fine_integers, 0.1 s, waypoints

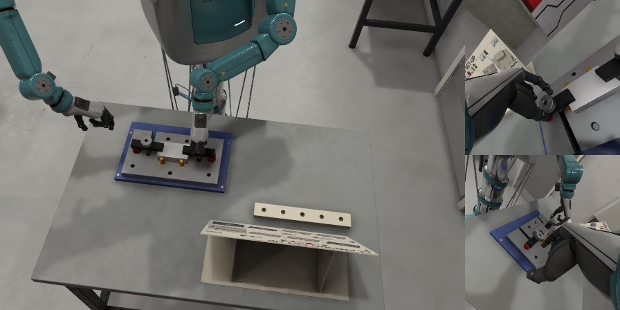R 211 -458 182, 0 0 -100, 40 92 0, 41, tips 15 8 124, 15 85 125, 6 43 74. L 357 -196 106, 0 0 -100, -90 44 0, 14, tips -3 -24 125, 33 -61 126, 6 -45 77. Base. Camera 1033 -456 1180, -47 27 -84, 44 90 4
21105,-45824,18196,6400,30751,31,4084,1521,845,12417,1510,8517,12505,587,4341,7403,35739,-19631,10558,-16612,26649,-38,1398,-328,-2428,12465,3301,-6132,12553,621,-4519,7729,0,0,0

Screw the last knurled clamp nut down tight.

21167,-45767,18197,6400,30750,30,4039,1479,885,12416,1513,8537,12505,585,4352,7390,35735,-19602,10544,-16587,26665,-44,2653,1181,-1555,12468,1885,-7058,12560,616,-4427,7648,-1,1,3
